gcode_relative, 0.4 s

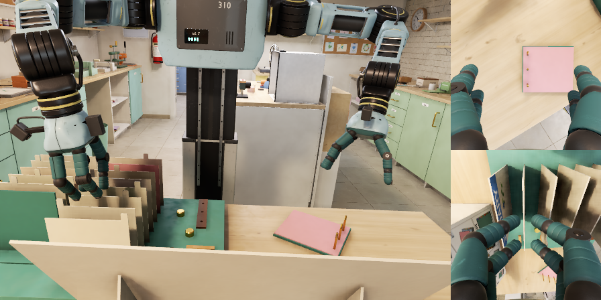R 582 -182 193, -5 17 -98, -100 0 5, 12, tips 19 -14 131, 19 14 131, -19 14 131, -19 -14 131. L 426 348 180, 36 -23 -91, -54 -84 0, 112, tips 18 66 131, 19 -66 131, -19 -66 131, -19 66 131. Base. Camera 1062 40 441, -94 2 -33, 0 100 4

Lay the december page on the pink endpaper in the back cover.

T1 G91 G1 X-0.9 Y0.5 Z-21.2
